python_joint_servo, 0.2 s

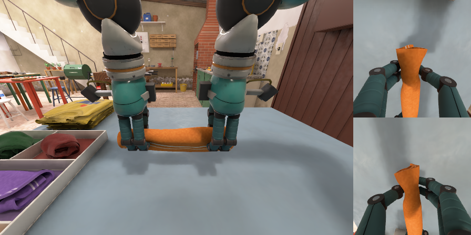R joints 108 47 -104 110 -95 60 87, 445 -86 88, 20 0 -98, -98 1 -20, 15, tips 0 -16 144, 12 16 146, -12 17 146. L joints 114 44 -112 109 -92 53 87, 448 80 85, 20 -1 -98, 98 -1 20, 13, tips 0 16 144, 12 -14 145, -12 -14 145. Torso joints 481. Base. Head 0 24. Camera 200 0 250, 91 0 -41, 0 -100 0
right.servo_j([1.887, 0.822, -1.824, 1.928, -1.661, 1.051, 1.523])
right.gripper.move(0.015)
right.move_thumb(0.000, -0.016, 0.144)
right.move_index(0.012, 0.016, 0.146)
right.move_middle(-0.012, 0.017, 0.146)
left.servo_j([1.985, 0.772, -1.954, 1.907, -1.603, 0.932, 1.516])
left.gripper.move(0.013)
left.move_thumb(0.000, 0.016, 0.144)
left.move_index(0.012, -0.014, 0.145)
left.move_middle(-0.012, -0.014, 0.145)
torso.move(0.481)
base.move(0.000, 0.000, 0.000)
head.move(0.000, 0.422)

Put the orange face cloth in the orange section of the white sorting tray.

right.servo_j([1.887, 0.822, -1.822, 1.927, -1.657, 1.052, 1.521])
right.gripper.move(0.001)
right.move_thumb(0.000, -0.014, 0.144)
right.move_index(0.012, 0.014, 0.145)
right.move_middle(-0.012, 0.014, 0.145)
left.servo_j([1.989, 0.775, -1.952, 1.908, -1.596, 0.935, 1.512])
left.gripper.move(0.000)
left.move_thumb(0.000, 0.013, 0.143)
left.move_index(0.012, -0.013, 0.145)
left.move_middle(-0.012, -0.013, 0.145)
